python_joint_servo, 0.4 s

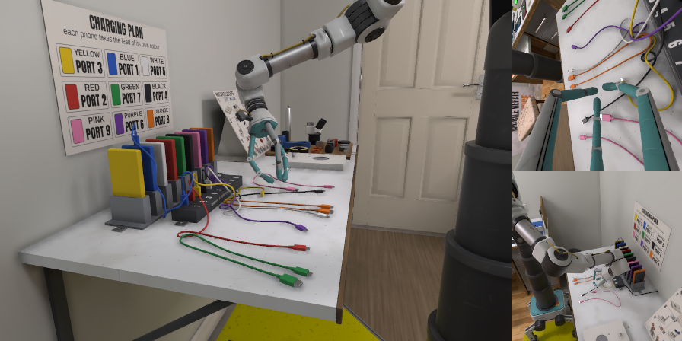R joints 42 48 -67 77 104 -82 68, 414 -246 55, -42 52 -74, 46 -58 -67, 16, tips 0 -4 198, 17 10 200, -17 10 199. Torso joints 520. Base. Camera 214 562 286, 30 -92 -25, -95 -30 -2
arm.servo_j([0.735, 0.840, -1.163, 1.337, 1.817, -1.436, 1.182])
arm.gripper.move(0.016)
arm.move_thumb(0.000, -0.004, 0.198)
arm.move_index(0.017, 0.010, 0.200)
arm.move_middle(-0.017, 0.010, 0.199)
torso.move(0.520)
base.move(0.000, 0.000, 0.000)

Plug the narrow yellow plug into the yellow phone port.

arm.servo_j([0.652, 0.931, -1.113, 1.405, 1.895, -1.197, 1.392])
arm.move_index(0.017, 0.009, 0.199)
arm.move_middle(-0.017, 0.010, 0.200)
